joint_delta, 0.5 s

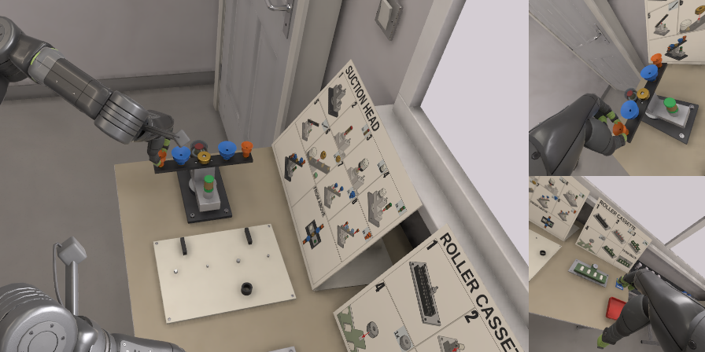R joints 122 29 -55 89 -107 115 -129, 525 -150 292, 0 0 -100, 100 0 0, 96, tips 15 -12 123, 21 106 124, 4 106 125, -13 107 122, -28 104 102. L joints 152 56 -126 107 79 -104 106, 495 397 132, 0 4 -100, -36 -93 -4, 7, tips 15 -30 124, 16 -59 125, 7 -45 63, -10 -42 56, -22 -42 51. Torso joints 153. Base. Camera 567 -392 954, 13 66 -74, 99 -7 11

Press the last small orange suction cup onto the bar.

R500499499498499499499500 L495501499497496504498493t503484495i502514495m500500500r499499500l500500500 B500500500
